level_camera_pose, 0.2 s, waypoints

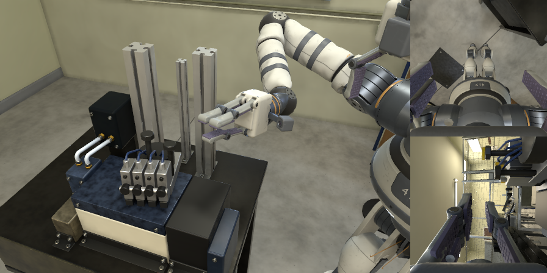R 11 313 447, -67 -20 -71, -8 98 -20, 20. L 248 237 360, 0 100 0, -42 0 91, 120. Camera 546, -1 59 80, 100 1 0
R503578362433480429492598480020 L562559340500600500458500591120

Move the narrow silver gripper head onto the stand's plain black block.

R498579365420484442493598482020
